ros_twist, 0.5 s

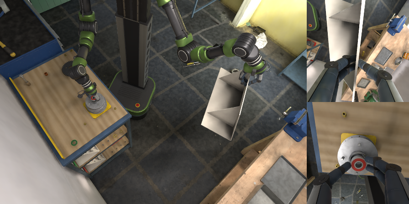R 529 -28 991, 0 -1 -100, -34 -94 1, 32, tips 0 -24 145, 12 24 146, -12 25 146. L 342 782 1379, 2 23 -97, 7 97 23, 0, tips 0 6 145, 12 -8 146, -12 -8 146. Base. Camera 1005 461 2176, -44 -9 -89, -33 94 7

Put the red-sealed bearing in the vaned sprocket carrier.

right_twist: {linear: {x: 0.000, y: 0.000, z: -0.001}, angular: {x: 0.00, y: 0.00, z: 0.00}}
right_gripper: {position: 0.017}
right_thumb: {thumb_x: 0.000, thumb_y: 0.000, thumb_z: 0.000}
right_index: {index_x: 0.000, index_y: 0.000, index_z: 0.000}
right_middle: {middle_x: 0.000, middle_y: 0.000, middle_z: 0.000}
left_twist: {linear: {x: 0.000, y: -0.001, z: 0.000}, angular: {x: 0.00, y: 0.00, z: 0.00}}
left_gripper: {position: 0.000}
left_thumb: {thumb_x: 0.000, thumb_y: 0.000, thumb_z: 0.000}
left_index: {index_x: 0.000, index_y: 0.000, index_z: 0.000}
left_middle: {middle_x: 0.000, middle_y: 0.000, middle_z: 0.000}
cmd_vel: {linear: {x: 0.000, y: 0.000}, angular: {z: 0.000}}
